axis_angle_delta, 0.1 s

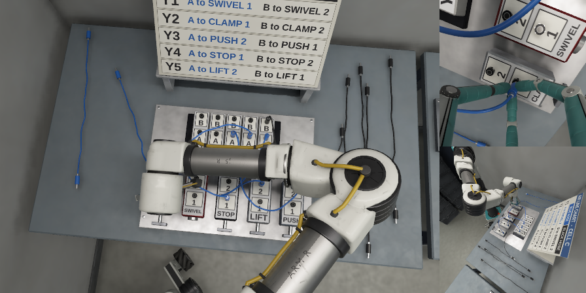R 354 -328 76, 22 3 -98, -58 81 -11, 7, tips 0 -10 198, 10 4 198, -8 3 198. Base. Camera 148 -366 1083, 19 -15 -97, -64 -77 -1

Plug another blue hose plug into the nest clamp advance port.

position: 0.0 0.0 -0.3; gripper: 0.9; thumb: 0.0 1.6 -0.6; index: -2.5 -1.4 -1.3; middle: 2.2 -1.0 -1.0
base: 0.0 0.0 0.0
